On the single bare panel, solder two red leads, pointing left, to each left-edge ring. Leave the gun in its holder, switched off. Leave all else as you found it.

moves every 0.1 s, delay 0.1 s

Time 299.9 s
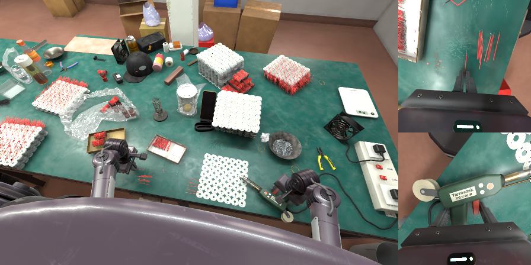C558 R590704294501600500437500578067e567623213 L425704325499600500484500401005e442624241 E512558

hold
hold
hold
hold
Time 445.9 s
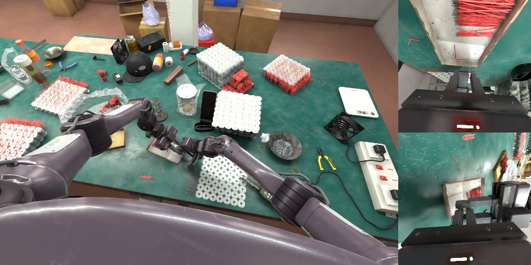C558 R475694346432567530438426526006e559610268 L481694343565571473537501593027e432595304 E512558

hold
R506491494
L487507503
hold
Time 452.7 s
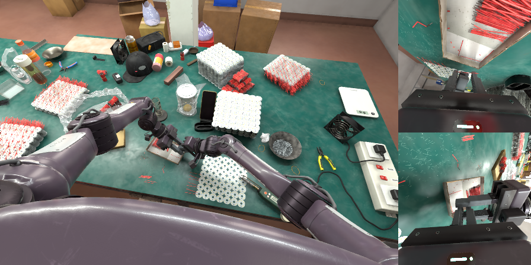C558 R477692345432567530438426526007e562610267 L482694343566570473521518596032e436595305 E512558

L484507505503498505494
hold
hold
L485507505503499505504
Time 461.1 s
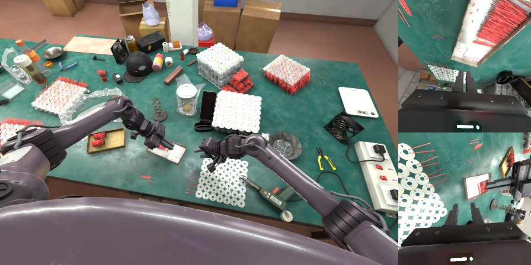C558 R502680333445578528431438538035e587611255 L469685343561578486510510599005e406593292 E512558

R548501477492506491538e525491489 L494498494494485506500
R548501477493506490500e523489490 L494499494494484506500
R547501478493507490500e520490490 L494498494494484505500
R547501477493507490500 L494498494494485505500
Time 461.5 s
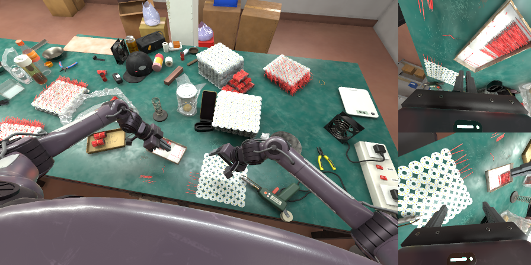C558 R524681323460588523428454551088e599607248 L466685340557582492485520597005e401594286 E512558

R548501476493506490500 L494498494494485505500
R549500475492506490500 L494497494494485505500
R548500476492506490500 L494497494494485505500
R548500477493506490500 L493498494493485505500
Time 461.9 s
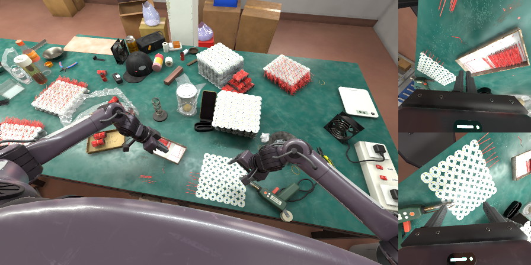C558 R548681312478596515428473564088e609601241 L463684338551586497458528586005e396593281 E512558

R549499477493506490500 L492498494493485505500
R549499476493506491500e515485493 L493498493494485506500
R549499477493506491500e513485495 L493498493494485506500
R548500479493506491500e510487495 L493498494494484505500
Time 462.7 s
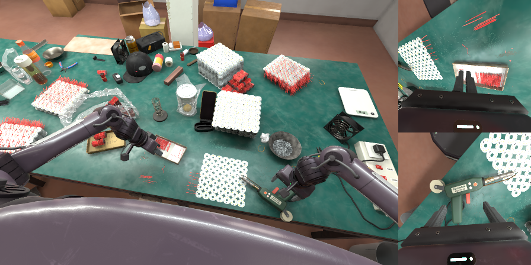C558 R589686295501600501435500576088e620590231 L456683333536593500419531549005e392592276 E512558

R500500500 L493499493494485505500
L491499493494485506500
L491498493493485506500
L493498494494486505500
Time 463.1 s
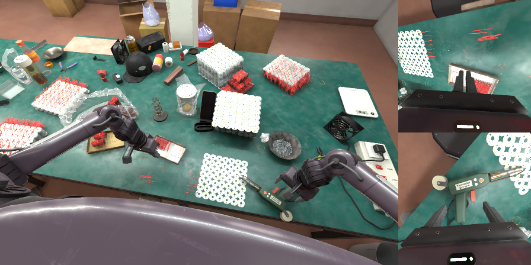C558 R590687295501600501435500576088e620590231 L454682331529596499408528528005e392592276 E512558

L496498497497491503500
L498499498
hold
hold
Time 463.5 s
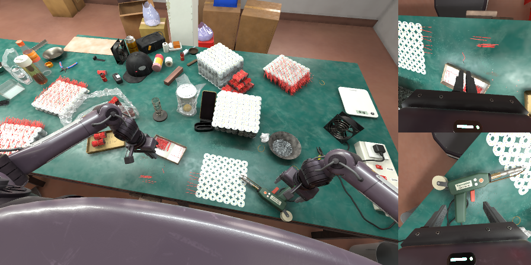C558 R590687295501600501435500576088e619590231 L451682329525597497404525513005e392592276 E512558

hold
hold
L500500500
R499500499 L499500500
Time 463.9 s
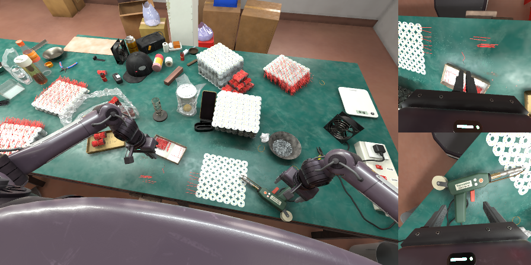C558 R590687295501600501435500576088e619590231 L451682329525597497404525514005e392592276 E512558

hold
hold
L500500499
hold
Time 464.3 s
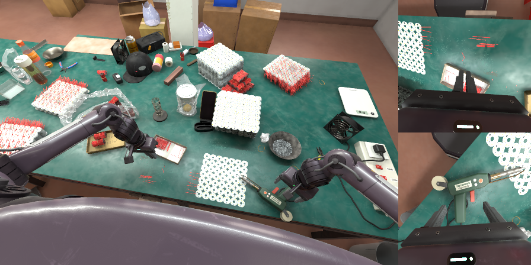C558 R589687295501600501435500576088e619590231 L451682330525597497404525514005e392592276 E512558

R500502499 L499500499500499500500
R500516499500501500500 L496501497499492501500
R500530499500502500500 L492503495498485502500
R500531499 L490504494498483502500e494497495
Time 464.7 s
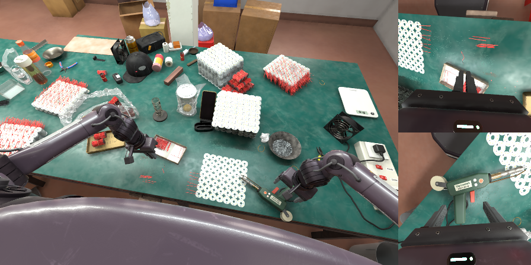C558 R589690295501600501435500576088e618592232 L450683329524597498403525508005e392592275 E512558

R500525498 L488504494498483502500
R500517499 L489504493498483502500
R500511499 L490505493498482503500
R499507499 L491505493498482503500
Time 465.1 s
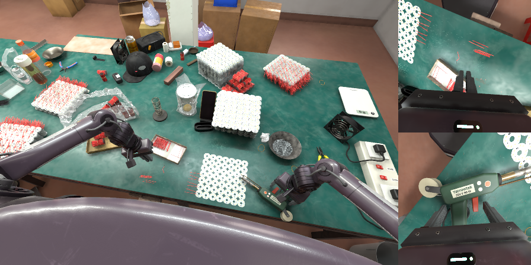C558 R590701295501600501436500577088e615596233 L446684327522598500404521482005e389590272 E512558

R499504499500500500460 L492505494499483502500
R500502499500500500460 L491505494499483503500
R500500499500500500460 L491506493498482503500
L491505494498482502500
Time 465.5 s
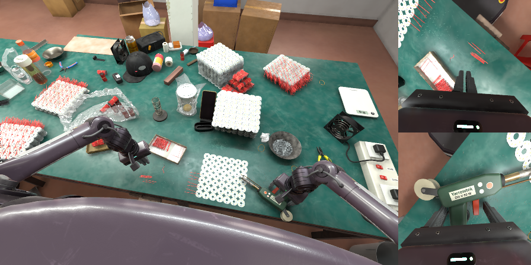C558 R589704295501600501436500577088e614597233 L442687324517599503412516456005e388590268 E512558

R499499501501500500460 L490505494498483502500
R498499501501500500470 L490505494498483503500
L490505494498482503500
L491506494498482502500
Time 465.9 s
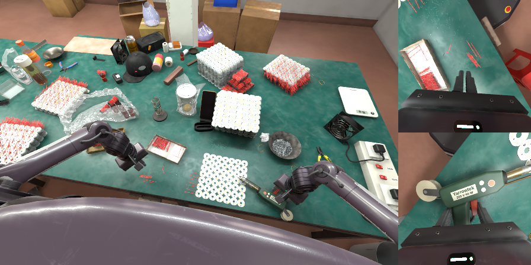C558 R590704295501600500436501577055e614597233 L438689322512599504427511433005e387591266 E512558

R499499500501500501513 L491506494498483502500
L490505493498483503500
R499499500500500500500 L490505493498483503500
L491506493498483502500
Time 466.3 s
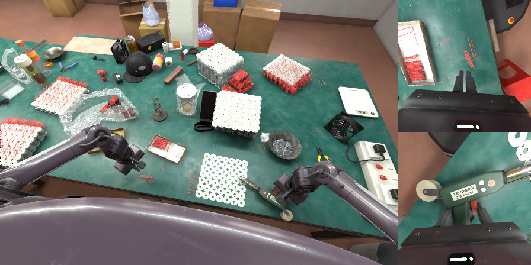C558 R590704295501600501436500577054e614597233 L434692320507600503448506415005e387592263 E512558

L490505494499482503500e505509489
L490505493499482503500e510517482
R500500499500500500460 L491505492498483502500e517525476
R500500499500500500460 L491505492498483502500e523530473
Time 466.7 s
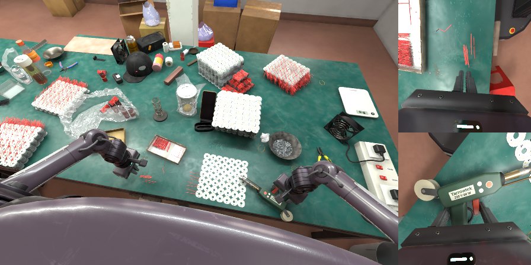C558 R589704295501600501436500577067e614597233 L430695317502600502473502404005e389596257 E512558

R500499499500500500460 L491507492498484503500e526528474
L494512494499490502500e523521483
R500499499501500500490 L498517498e518514492
R500500499500500500490 L500514500e512510497
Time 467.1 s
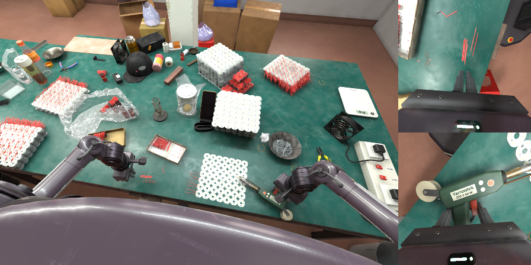C558 R589704295501600501436500577055e614597233 L426700315500600499495499400005e400608246 E512558

R500500499500500500490 L500507500e508506498
R499499499500500500490 L499503500
hold
hold
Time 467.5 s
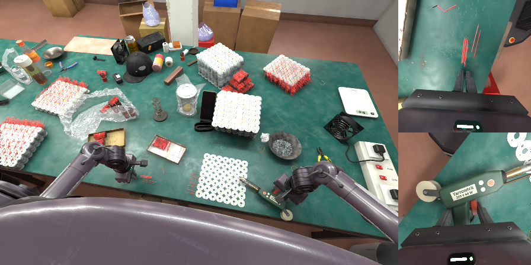C558 R589704295501600501436500577054e614597233 L426703315499600499495499400005e402610245 E512558

L500499499
hold
hold
hold
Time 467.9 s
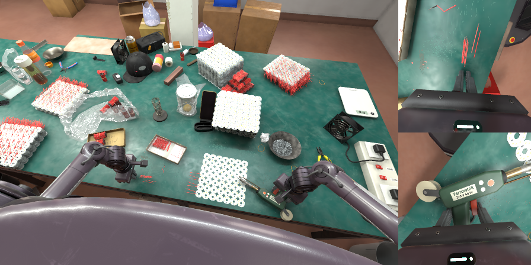C558 R589704295501600501436500577054e614597233 L426703315499600499495499400005e402610245 E512558

hold
hold
hold
hold
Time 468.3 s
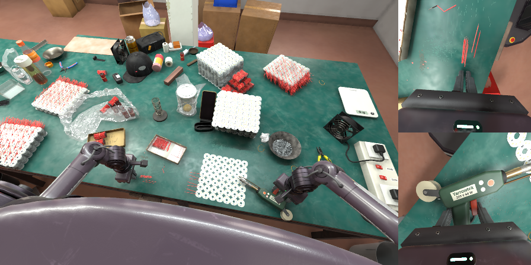C558 R589704295501600501436500577054e614597233 L426703315499600499495499400005e402610245 E512558

hold
hold
hold
hold
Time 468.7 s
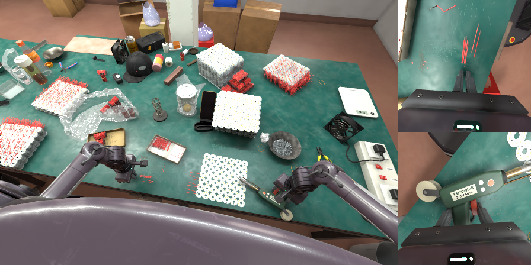C558 R589704295501600501436500577054e614597233 L426703315499600499495499400005e402610245 E512558

hold
hold
hold
hold
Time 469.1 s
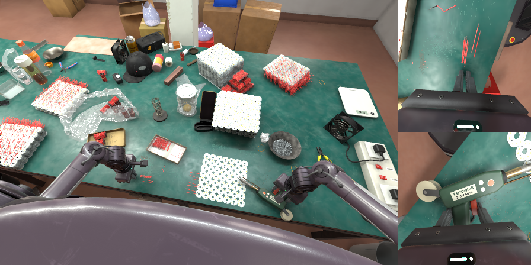C558 R589704295501600501436500577054e614597233 L426703315499600499495499400005e402610245 E512558

hold
hold
hold
hold
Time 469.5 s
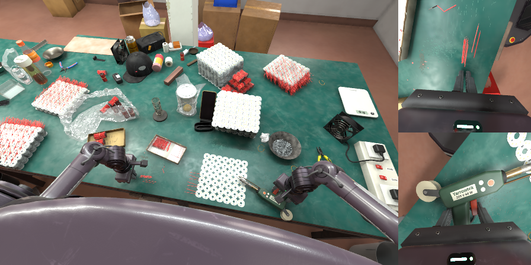C558 R589704295501600501436500577054e614597233 L426703315499600499495499400005e402610245 E512558

hold
hold
hold
hold
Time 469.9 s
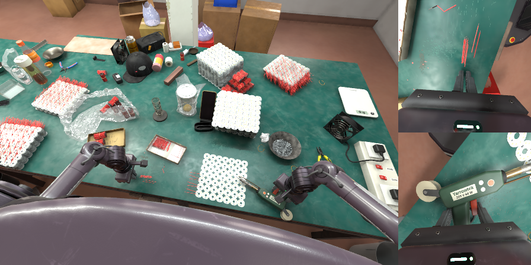C558 R589704295501600501436500577054e614597233 L426703315499600499495499400005e402610245 E512558

hold
hold
hold
hold
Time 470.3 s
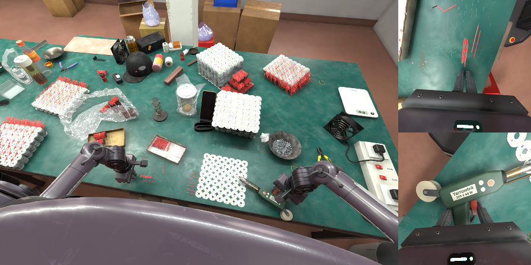C558 R589704295501600501436500577054e614597233 L426703315499600499495499400005e402610245 E512558

hold
hold
hold
R499497499 L501502500500503500500
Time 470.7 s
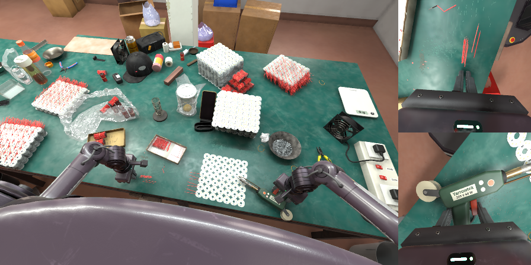C558 R589704295501600501436500577054e614597233 L426703315499600499495499400005e402610245 E512558

R499493499 L501504500500505500500e505504502
R500488499 L502504499500504500500e507506499
R500485500501500499500 L504503498e508505498
R498485506505496496500 L507503498e509506497
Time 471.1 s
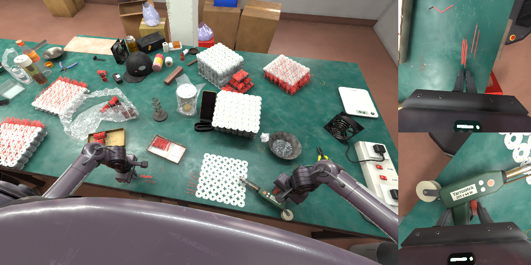C558 R589701295501600501436500577054e615596233 L427704315499600499490499401005e403611245 E512558

R496487513509492493500 L509503497e510506497
R494488516511491492500 L510504497e510506497
R492487517512492491500 L510505498e509506497
R490487515512492491500 L513505496e510507497
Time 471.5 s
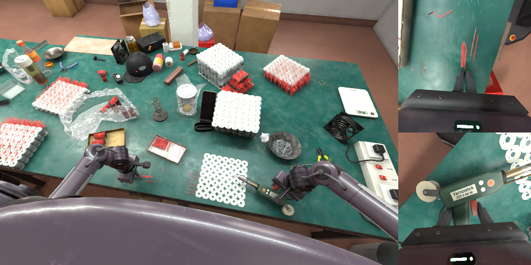C558 R587696300509599513429497570054e617594231 L429705315498600499490499401005e407613244 E512558

R490487515512491491500 L514505496e510506496
R491486516512491491500 Le510505496
R504503494496504503500 L498499502500500500500
hold
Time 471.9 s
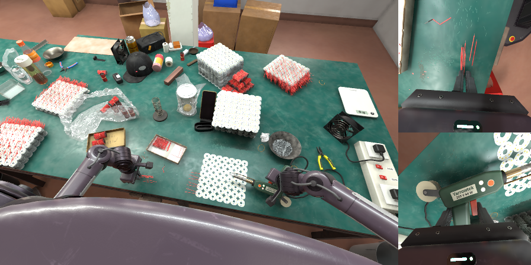C558 R583690308519593532420496560054e617593230 L431704315499600499489499401005e409614243 E512558

hold
hold
R499498498
hold
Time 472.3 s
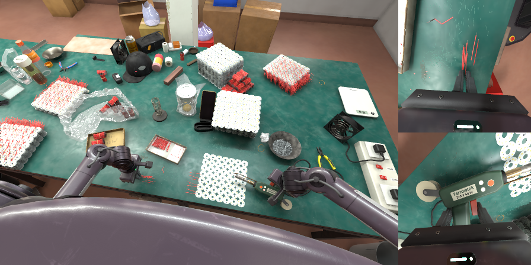C558 R585693304516596524424497565054e617594229 L431704315499600499489499401005e409614242 E512558

R497495503503497498500 L500500499
R491489510508494494500 L501501498501500500500
R487484514511492492500 L503501498
R486484514512490491500 L504501498e506503498
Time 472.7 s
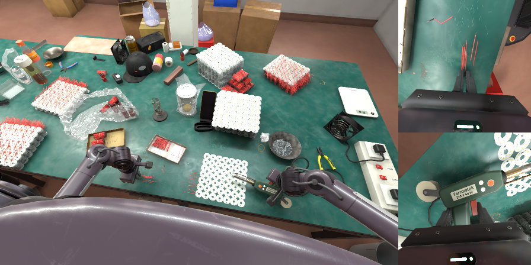C558 R582690307520592533420496560054e618593229 L431704315498600500489500401005e408614242 E512558

R487484513513490490500 L505502498e509505497
R487484513513491490500 Le507504497
R485483513513491491500
R483483512513490491500
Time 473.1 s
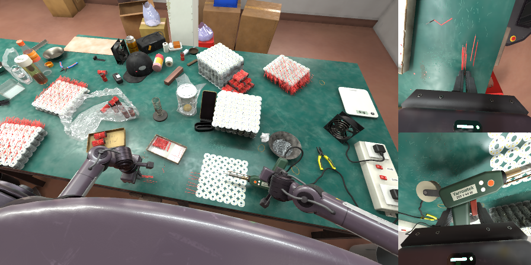C558 R577684313526582550413498548054e619591233 L432704315498600500489500401005e411615241 E512558

R483484511513491490500e492500533
R482484511513491490500
R481484511513491490500
R481486509513491490500
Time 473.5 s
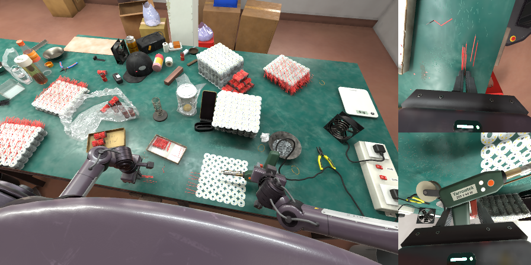C558 R569677319528567569406503535054e616591246 L432704315498600500489500401005e411615241 E512558

R480486508513491490500e475519518
R478485507513491491500e475525503
R477487505514491491500e477526494
R476488504514491490500e478527487
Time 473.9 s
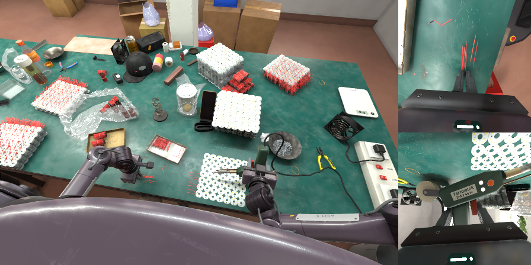C558 R560671323525548584403512522054e606598254 L432704315498600500489500401005e412615241 E512558

R475489502513491490500e481526477
R476489500512491491500e484522474
R483491498510493493500e489514482
R493495498505496496500e495506492
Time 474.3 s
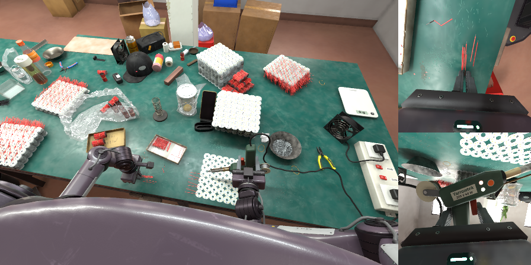C558 R548665324517525595404524511054e596611244 L432704315498600500489500401005e412615241 E512558

hold
hold
hold
hold
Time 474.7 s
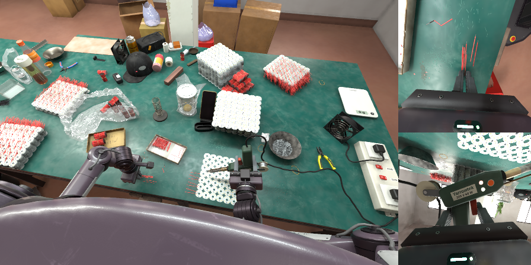C558 R547665324516522596404526510054e596611243 L432704315498600500489500401005e412615241 E512558

hold
hold
hold
hold
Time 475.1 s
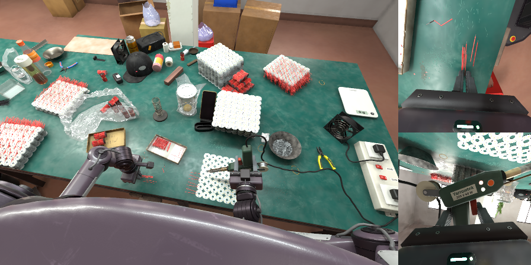C558 R547665324516522596404526510054e596611243 L432704315498600500489500401005e412615241 E512558

hold
hold
hold
hold
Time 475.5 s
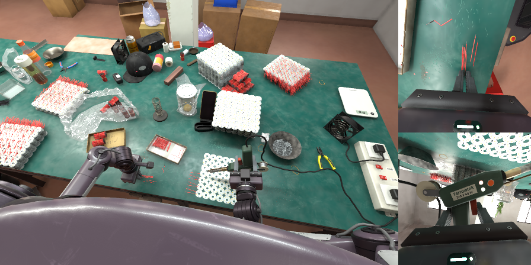C558 R547665324516522596404526510054e596611243 L432704315498600500489500401005e412615241 E512558

hold
hold
hold
hold
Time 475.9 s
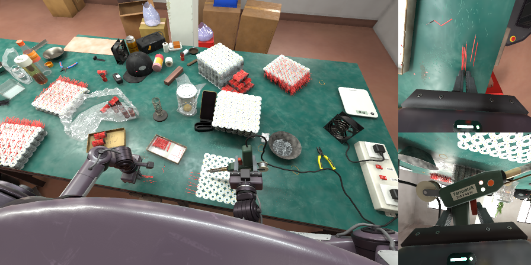C558 R547665324516522596404526510054e596611243 L432704315498600500489500401005e412615241 E512558

hold
hold
hold
hold
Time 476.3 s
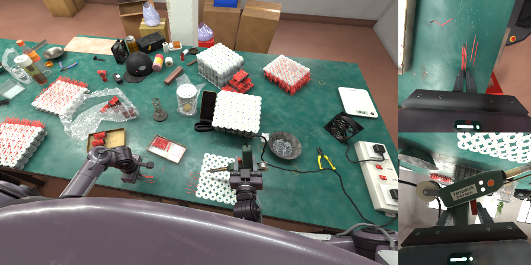C558 R547665324516522596404526510054e596611243 L432704315498600500489500401005e412615241 E512558

hold
hold
hold
hold
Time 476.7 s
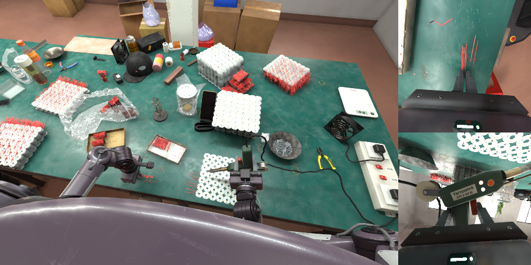C558 R547665324516522596404526510054e596611243 L432704315498600500489500401005e412615241 E512558

L502502498
L501502498
L500502498500500499495
L499502498
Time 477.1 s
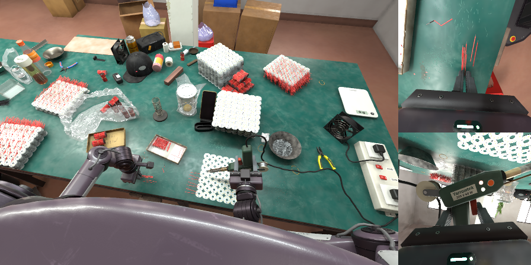C558 R547665324516522596404526510054e596611243 L432704315498600500489500401005e412615241 E512558

hold
hold
hold
hold
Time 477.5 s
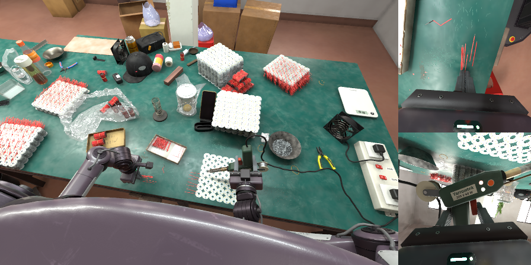C558 R547665324516522596404526510054e596611243 L431704315499600500489499401001e411615241 E512558

L500501500
R498501500 L500497499
R496502500e495505496 L502492499
R495503499e494506493 L514489501e517508495
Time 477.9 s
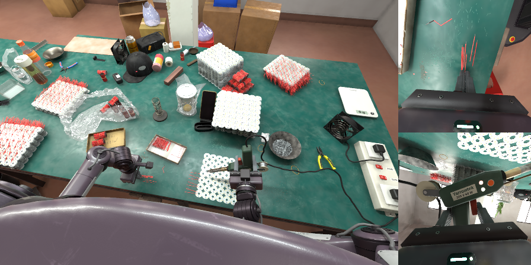C558 R547665324516522596404526510054e595611243 L431704315499600500489500401000e412615241 E512558

R496503498e494505494 L528489504e526512498
R497503499e494504495 L539493506501501502500
R497504500e494504495 L544498509501503504500e518508510
R495503501e494505495 L545498511501505504500e520508512
